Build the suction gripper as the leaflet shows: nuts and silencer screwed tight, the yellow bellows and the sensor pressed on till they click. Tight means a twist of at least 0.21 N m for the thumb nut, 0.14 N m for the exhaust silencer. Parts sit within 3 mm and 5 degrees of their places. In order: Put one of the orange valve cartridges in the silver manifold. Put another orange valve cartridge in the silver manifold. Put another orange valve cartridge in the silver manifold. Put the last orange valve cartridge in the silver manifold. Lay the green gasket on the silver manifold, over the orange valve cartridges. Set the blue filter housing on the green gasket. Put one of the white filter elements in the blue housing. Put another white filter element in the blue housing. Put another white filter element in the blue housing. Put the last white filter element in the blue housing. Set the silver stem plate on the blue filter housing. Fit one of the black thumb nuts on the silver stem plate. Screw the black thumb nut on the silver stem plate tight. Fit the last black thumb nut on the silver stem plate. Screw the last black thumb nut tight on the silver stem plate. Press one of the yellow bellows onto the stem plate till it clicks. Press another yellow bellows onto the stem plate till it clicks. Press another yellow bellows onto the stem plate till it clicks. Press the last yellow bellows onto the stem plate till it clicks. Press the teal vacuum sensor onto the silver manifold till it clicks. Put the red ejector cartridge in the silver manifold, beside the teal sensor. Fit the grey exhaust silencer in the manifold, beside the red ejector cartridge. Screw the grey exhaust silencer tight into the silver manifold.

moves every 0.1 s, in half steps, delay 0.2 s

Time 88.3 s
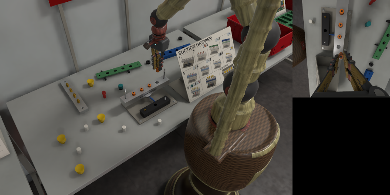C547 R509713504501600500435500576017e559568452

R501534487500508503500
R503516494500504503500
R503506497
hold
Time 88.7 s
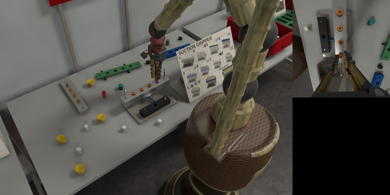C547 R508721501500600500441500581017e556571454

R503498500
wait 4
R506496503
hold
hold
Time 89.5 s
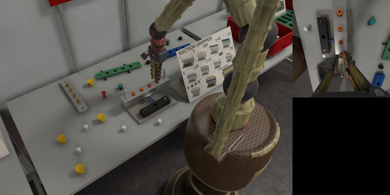C547 R508722501500600500441500581017e556571454

hold
R503498500
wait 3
R504498501
R507502501
R507506501
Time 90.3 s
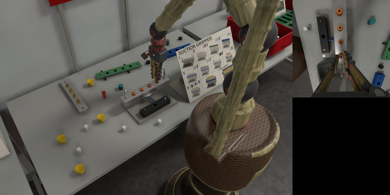C547 R509722501500600500441500581017e556571454

R504508501
R504508501
R503508500
R503506500
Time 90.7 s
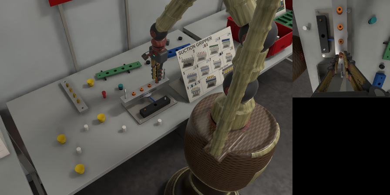C547 R509723501500600500441500581017e555572456

R503506500
R503508500
R503508500
R503508500
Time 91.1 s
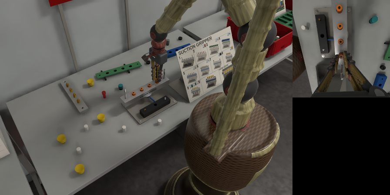C547 R509726501500600500441500581017e554573457

R503508500
R503506500
hold
hold
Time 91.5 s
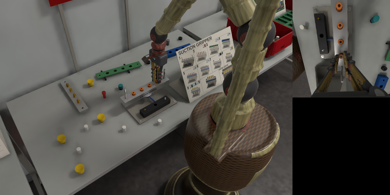C547 R509728502500600500441500581017e553574458

R503498500
hold
hold
hold
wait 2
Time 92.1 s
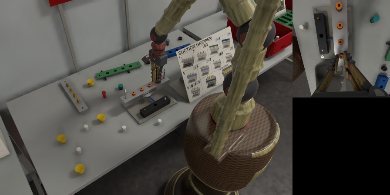C547 R509728502500600500441500581017e553574458

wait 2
R503496500500500500540
R503496500500500500540
R503498500500500500540
R503498500500500500540
R503498500500500500540
R503496500500500500540
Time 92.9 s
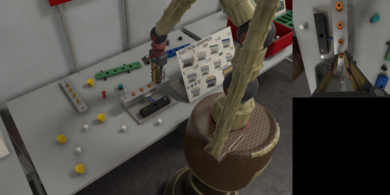C547 R509728502500600500441500581028e553574458

hold
hold
hold
hold
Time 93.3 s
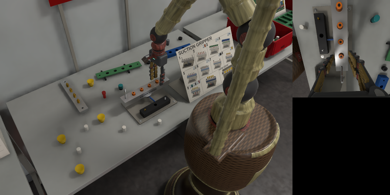C547 R509728502500600500441501581063e553574458

hold
R503494500
R500488500500500503500
R497468503
R489452512
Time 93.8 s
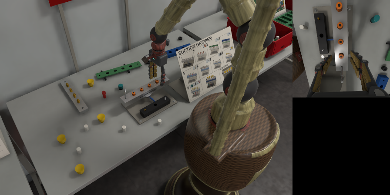C547 R509727502500600500441500581068e554574457

R469456531500504500500
R449474548499506499500
R430496563499508499500
R419512572500508500500
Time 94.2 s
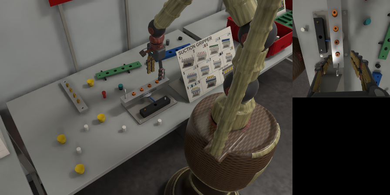C547 R503720507499600500443500582068e553573458

R418522574501508501500
R419524572501508501500
R423524571501508501500
R422524572501508501500
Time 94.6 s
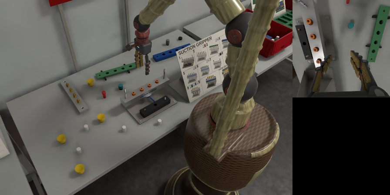C547 R485724522501600499448501585068e540582469

R419526572503508503500
R418528574503508503500
R419528572503508503500
R423528571501508501500
